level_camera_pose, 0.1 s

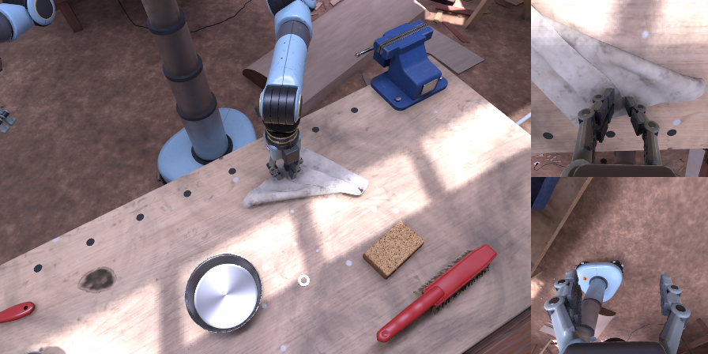R -753 646 603, 0 100 0, -96 0 28, 104. L -23 734 468, -2 100 -1, -90 -2 -43, 17. Camera 1626, -8 85 53, 100 9 0
R312661401500600500404500528104 L494683367498600499410498457017

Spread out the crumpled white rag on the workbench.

L494684367498600499410497457014
